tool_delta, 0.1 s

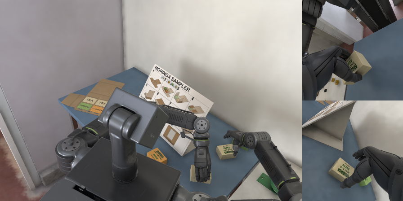R 399 825 732, -3 99 13, -21 -14 97, 81, tips 12 -8 103, 18 88 105, 3 88 105, -11 88 102, -24 87 87. L 232 831 583, 18 98 -11, 17 8 98, 53, tips 13 -8 105, 18 -73 105, 3 -73 105, -11 -73 102, -23 -74 92. Base. Camera 1709, 2 62 79, 100 -4 0

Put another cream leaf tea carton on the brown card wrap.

R499504519500500500500t500500501i500499501m500499500r500499500l500500500 L500500500500500500485t500484499i500510500m500505500r500503500l500498499 B500500500
